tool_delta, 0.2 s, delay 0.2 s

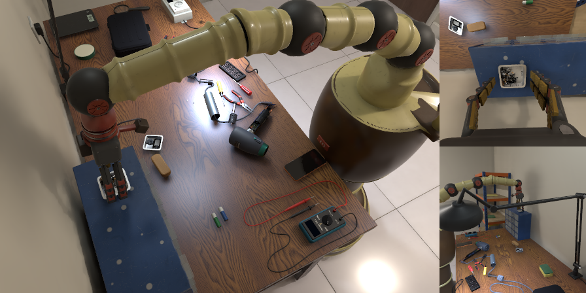R -251 683 374, -14 99 -6, 44 0 -90, 86. Camera 1020, 1 82 57, 100 -1 0

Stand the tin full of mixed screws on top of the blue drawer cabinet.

R534500434500500500500
